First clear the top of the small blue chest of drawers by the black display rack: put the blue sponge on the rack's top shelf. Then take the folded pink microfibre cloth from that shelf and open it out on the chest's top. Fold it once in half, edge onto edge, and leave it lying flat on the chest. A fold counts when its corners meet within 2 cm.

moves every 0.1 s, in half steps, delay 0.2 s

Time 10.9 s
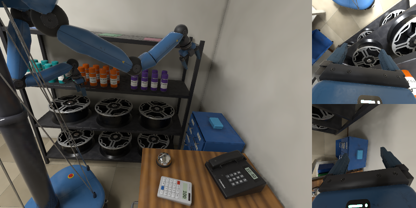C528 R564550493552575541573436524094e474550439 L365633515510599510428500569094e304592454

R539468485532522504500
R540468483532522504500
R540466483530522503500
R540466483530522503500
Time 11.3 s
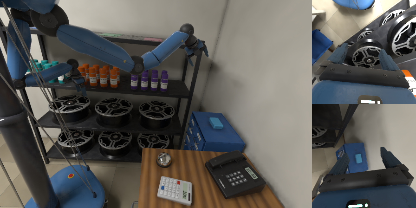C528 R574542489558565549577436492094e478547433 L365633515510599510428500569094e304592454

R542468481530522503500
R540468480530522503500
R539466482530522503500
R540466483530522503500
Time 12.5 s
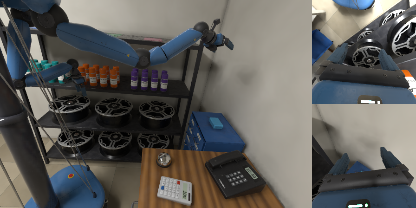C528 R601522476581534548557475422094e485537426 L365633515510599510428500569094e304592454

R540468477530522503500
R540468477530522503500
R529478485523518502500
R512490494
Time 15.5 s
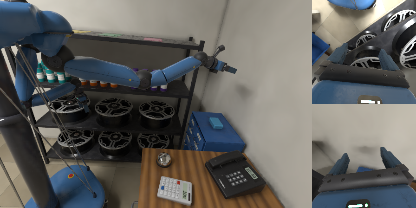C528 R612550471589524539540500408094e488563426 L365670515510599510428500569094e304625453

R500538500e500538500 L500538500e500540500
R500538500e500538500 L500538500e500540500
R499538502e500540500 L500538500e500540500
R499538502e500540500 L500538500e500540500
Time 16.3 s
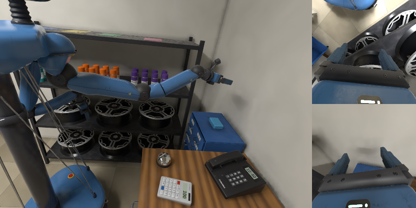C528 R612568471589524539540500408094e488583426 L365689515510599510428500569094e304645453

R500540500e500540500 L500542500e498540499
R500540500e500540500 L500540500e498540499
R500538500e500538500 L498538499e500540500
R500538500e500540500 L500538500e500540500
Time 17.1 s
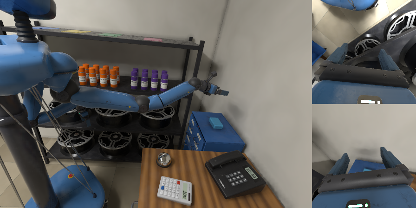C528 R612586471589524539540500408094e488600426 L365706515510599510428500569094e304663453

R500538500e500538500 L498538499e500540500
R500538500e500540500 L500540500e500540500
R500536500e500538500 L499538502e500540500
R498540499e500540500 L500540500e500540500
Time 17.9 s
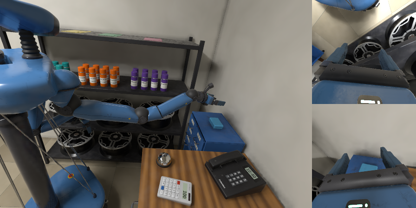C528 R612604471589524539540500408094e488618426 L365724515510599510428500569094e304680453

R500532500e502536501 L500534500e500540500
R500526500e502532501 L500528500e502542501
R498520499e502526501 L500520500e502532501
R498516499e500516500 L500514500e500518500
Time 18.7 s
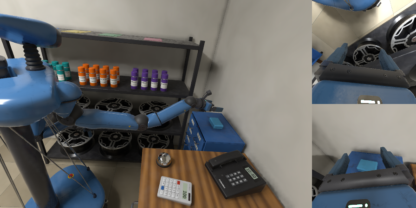C528 R612613471589524539540500408094e488628426 L365733515510599510428500569094e304692454

R498510499e500510500 L500510500e498508499
R498524499e500526500 L500524500e498524499
R500540500e500538500 L498538499e498536499
R502550501e500546500 L500550500e498540499
R500550500e498546499 L500550500e498540499
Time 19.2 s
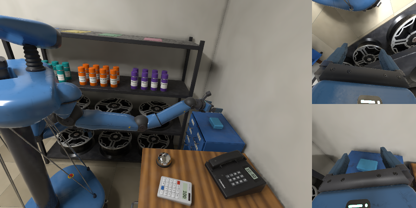C528 R612616470589524539540500408094e488631426 L365736515510599510428500569094e304694454

R500542500e500542500 L500542500e498540499
R498536499e500538500 L500538500e500540500
R498536499e500538500 L500536500e500540500
R500528500e502532501 L500528500e502540501
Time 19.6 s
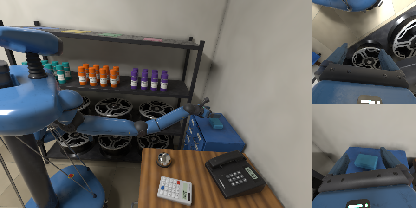C528 R612627471589524539540500408094e488642426 L365747515510599510428500569094e304705453

R500512500e502516501 Le502528501
L500502500
hold
hold
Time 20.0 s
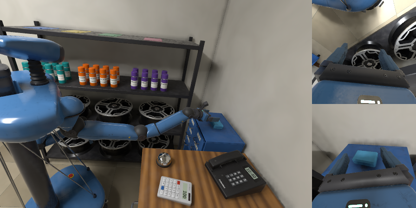C528 R612632471589524539540500408094e488647426 L365752515509599510428500569094e304711454

hold
R513530500
R521556498
R526562499500502500500
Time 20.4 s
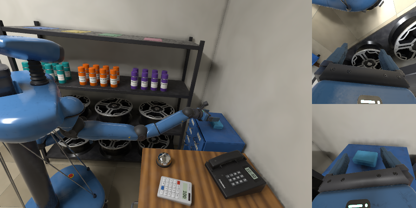C528 R612632470589524539540500408094e488647426 L365752515510599510428500569094e304711454

R524554501
R522542504
R520532503
R512520501
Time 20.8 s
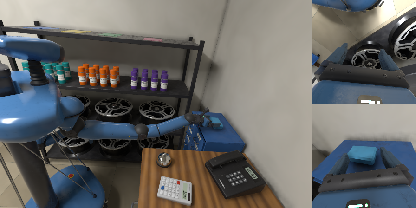C528 R617644471589524538540500408094e489644426 L365752515509599510428500569094e304711454

hold
R498502499499500502500
hold
hold
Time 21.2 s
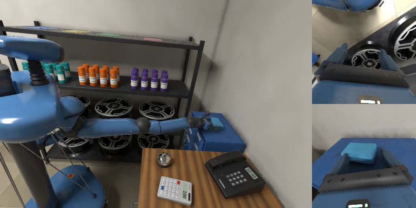C528 R620649471589524538539500408094e491634426 L365752515510599510428500569094e304711454

hold
hold
hold
R502498501
hold
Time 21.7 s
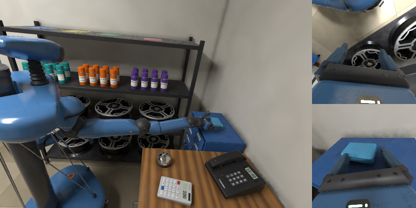C528 R620649471589525538539500408094e490634426 L365752515510599510428500569094e304711454

R499498502
hold
hold
R500500500500500500460
R498498499500500500460e502514501
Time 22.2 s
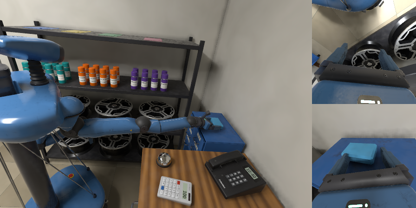C528 R620649471589525538539500408094e491631426 L365752515510599510428500569094e304711454

R498498499500500500460e502514501
R500500500500500500460e498502499
R500500500500500500460
R500500500500500500490
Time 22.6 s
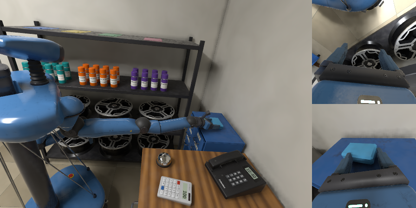C528 R620649471589525538539500408066e491633426 L365752515510599510428500569094e304710454

R500500500500500500490
R500500500500500500490
R500498500500500500490
R500498500500500500466
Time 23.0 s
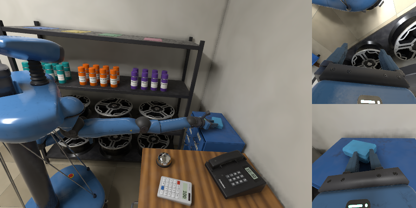C528 R620649471589525538539500408038e491632426 L365752515510599510428500569094e304711454

hold
hold
hold
hold
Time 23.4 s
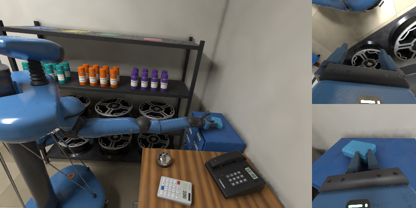C528 R620649471589525538539500408018e491631426 L365752515510599510428500569094e304711454

hold
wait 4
R498502499
hold
hold
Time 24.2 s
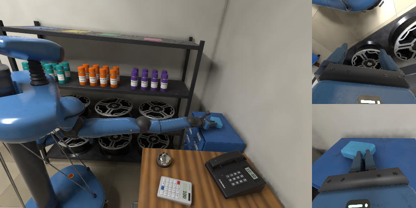C528 R620649471589525538539500408014e491631426 L365752515510599510428500569094e304711454

hold
R496476499
R491452496
R480432493
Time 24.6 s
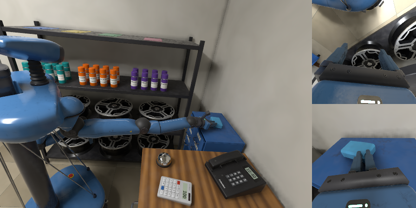C528 R620649471589525538540500408014e491634426 L365752515510599510428500569094e304711454

R473418490
R466406489
R464400488
R472426491498500499500
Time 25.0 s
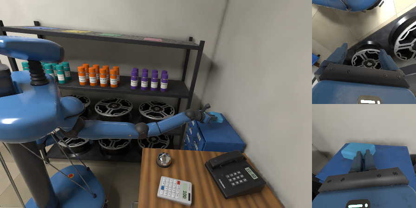C528 R615633469589525538539500408014e489642426 L365752515509599510428500569094e304711454

R488466496
hold
hold
hold
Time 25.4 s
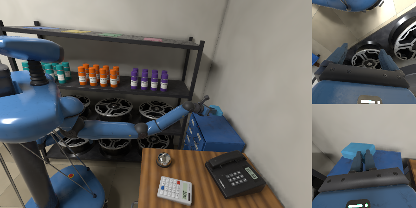C528 R610621468589525538539499408014e489643426 L365752515510599510428500569094e304711454

hold
hold
R499496502
hold
hold
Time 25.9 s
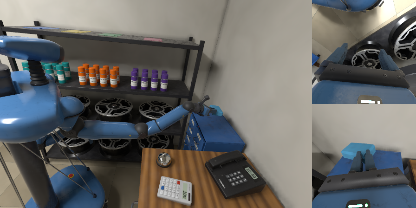C528 R610621468589525538539499408014e489642426 L365752515510599510428500569094e304711454

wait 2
R500498497 L500498500
R498492499e501494498 L500494500e498492499
R500486500e500486500 L500486500e498484499
R500478500e500480500 L498480499e498478499
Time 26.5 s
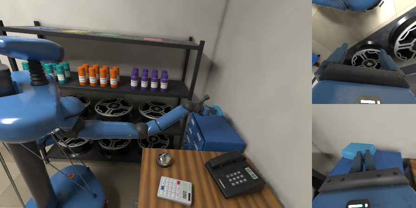C528 R610620468589525538539499408014e489642426 L365752515509599510428500569094e304711454

R500474500e500474500 L498474499e498474499
R500466500e500468500 L500468500e500468500
R498462499e500462500 L500462500e500462500
R498456499e500458500 L500456500e500460500
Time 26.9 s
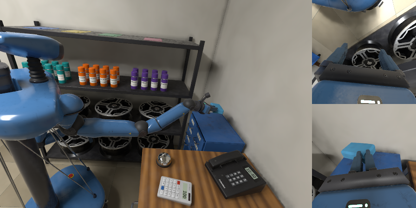C528 R610615468589525538539499408014e489636426 L365747515510599510428500569094e304704454

R500450500e501454498 L500450500e502460501
R500450500e500454500 L500452500e502460501
R500456500e500458500 L500456500e500460500
R500458500e500458500 L500456500e500460500
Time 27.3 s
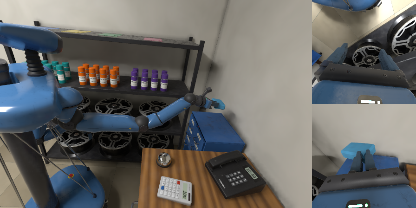C528 R610605468589524538539499408014e490626426 L365737515510599510428500569094e304696454

R500458500e500460500 L500458500e500460500
R498458499e500460500 L499460502e500460500
R498460499e500460500 L499460502e500460500
R500460500e500462500 L500460500e498458499
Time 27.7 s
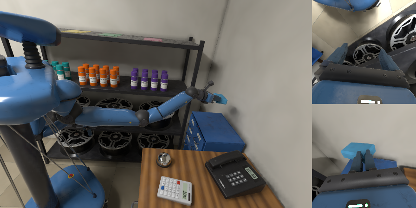C528 R610595468589525538539499408014e490617426 L365727515510599510428500569094e305687454

R500460500e500460500 L500460500e498458499
R500458500e500458500 L498458499e500458500
R500458500e500460500 L498458499e500458500
R499460502e500462500 L500460500e498458499
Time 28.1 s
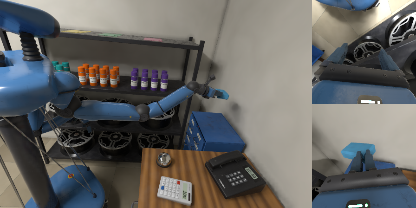C528 R610586468589525538539499408014e490608426 L365718515510599510428500569094e305677454

R499458502e500460500 L500458500e500458500
R500458500e500458500 L500460500e500458500
R498456499e501458498 L500458500e500458500
R498456499e501458498 L500458500e500458500
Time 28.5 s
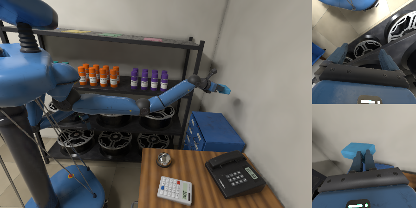C528 R610577468589525538539499408014e490599426 L365709515510599510428500569094e305668454

R500458500e501460498 L500458500e500458500
R500458500e501458498 L500456500e500458500
R500458500e500458500 L500458500e500458500
R500456500e501458498 L500458500e500458500
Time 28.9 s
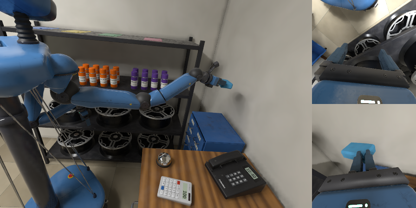C528 R610569468589525538539499408014e490592426 L365701515510599510428500569094e305661454

R498456499e500458500 L498458499e498458499
R498456499e501458498 L500456500e500458500
R500460500e500460500 L500458500e500458500
R500458500e500458500 L500458500e500458500
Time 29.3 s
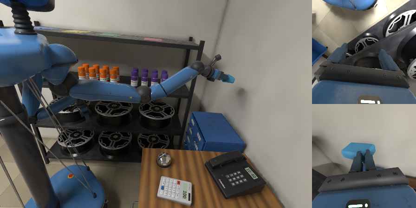C528 R610560468589525538539499408014e490582426 L365692515510599510428500569094e304652454

R500456500e500458500 L500458500e498458499
R500456500e500458500 L500458500e500458500
R498458499e500458500 L500458500e500458500
R498458499e500460500 L500458500e498458499
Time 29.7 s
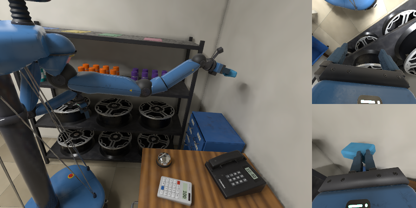C528 R610551468589525538539499408014e490573426 L365682515510599510428500569094e305643454

R500456500e500458500 L498458499e500458500
R500458500e500458500 L498460499e498460499
R500458500e500460500 L500460500e500460500
R500460500e500460500 L500460500e500460500
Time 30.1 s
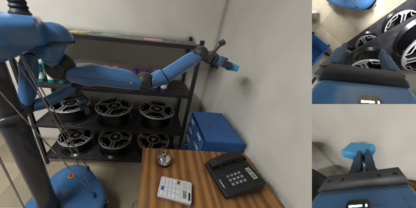C528 R610541468589525538539499408014e490564426 L365673515510599510428500569094e304633454

R500458500e500460500 L500458500e500460500
R498460499e500462500 L500460500e500460500
R498460499e500462500 L500460500e500460500
R500462500e500462500 L500462500e498460499
